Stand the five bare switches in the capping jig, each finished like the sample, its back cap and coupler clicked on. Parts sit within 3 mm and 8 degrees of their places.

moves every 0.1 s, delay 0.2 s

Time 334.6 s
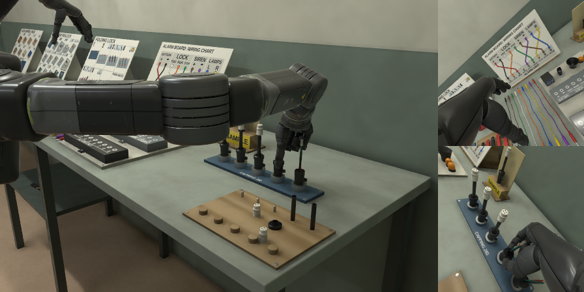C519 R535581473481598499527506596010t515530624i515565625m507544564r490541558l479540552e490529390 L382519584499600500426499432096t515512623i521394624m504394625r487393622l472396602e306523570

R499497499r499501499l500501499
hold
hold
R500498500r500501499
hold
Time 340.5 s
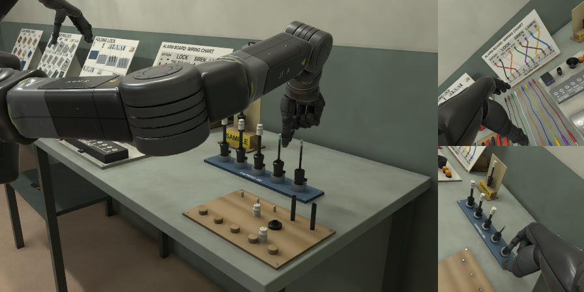C519 R535561450487599502539503592010t515529625i515565625m506543574r490541566l479539560e483525373 L382519584499600500426499432096t515512623i521394624m504394625r487393622l472396602e306523570

R499513459500507497500
R499518464501506497500
R500523471501504498500
R500528483500503499500
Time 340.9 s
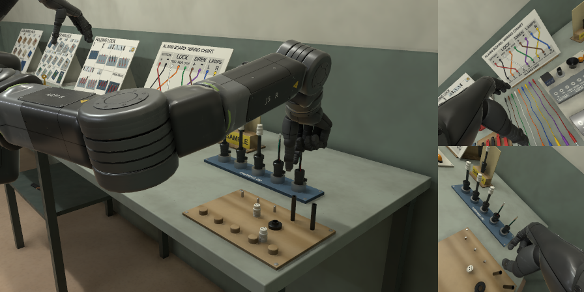C519 R535567434491600504549501587011t515529625i515565625m506543574r490541566l479539560e474530360 L382519584499600500426499432096t515512623i521394624m504394625r487393622l472396602e306523570

R500527494
R500522499
R500515500
R499507500
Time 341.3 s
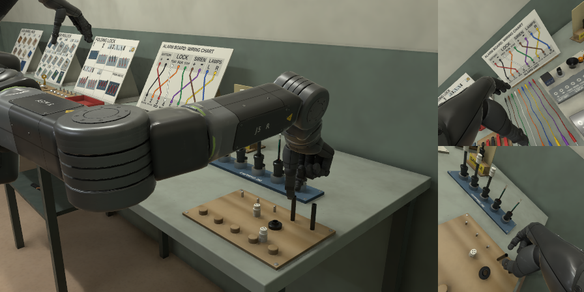C519 R536579428493600504552500586011t515529625i515565625m506543574r490541566l479539560e469533354 L382519584499600500426500432096t515512623i521394624m504394625r487393622l472396602e306523570

R499502500
hold
hold
hold
hold
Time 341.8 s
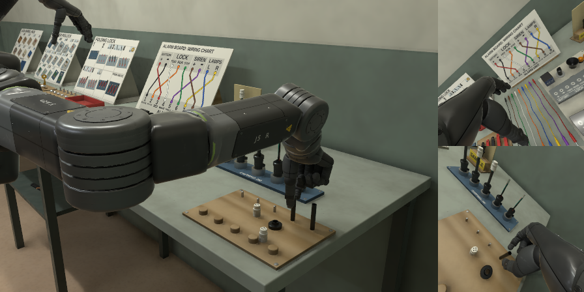C519 R536582427493600504552500586011t515529625i515565625m506543574r490541566l479539560e469533354 L382519584499600500426500432096t515512623i521394624m504394625r487393622l472396602e306523570

R500498501
hold
hold
R499499500
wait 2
Rt500507500i500495500
hold
Rt500507500i500494500
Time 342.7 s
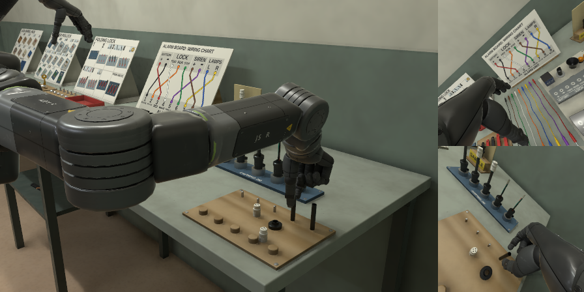C519 R536582428493600504552500586011t515529625i515565625m506543574r490541566l479539560e469533354 L382519584499600500426499432096t515512623i521394624m504394625r487393622l472396602e306523570

Rt500506500i501494500
Rt500506500i501494500
Rt500506500i501494500
Rt501505498i501495498m500500499r500500499l500500499
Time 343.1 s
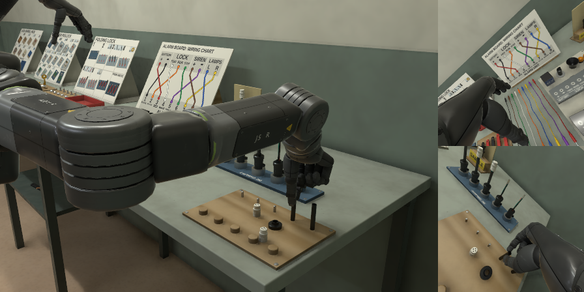C519 R536582428493600504552500586000t515536625i516558626m506543575r490541566l479539560e469533354 L382519584499600500426499432096t515512623i521394624m504394625r487393622l472396602e306523570

Rt501507497i501493497m500500497r500500497l500500497
Ri501494497
Rm500500497r500500497l500500497
Rm500500497r500500497l500500498
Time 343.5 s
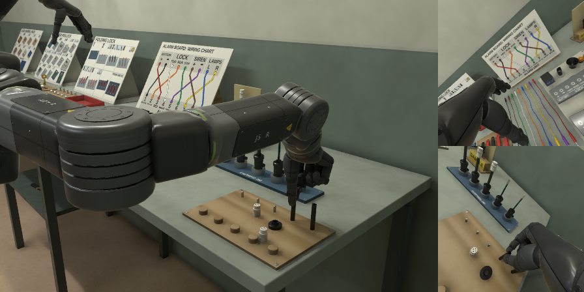C519 R536582428493600504552500586000t515538625i516557626m506543573r490541565l479539559e469533354 L382519584499600500426500432096t515512623i521394624m504394625r487393622l472396602e306523570

R499497500
R499489500m500500497r500500497l500501498
R498479500
R498467500
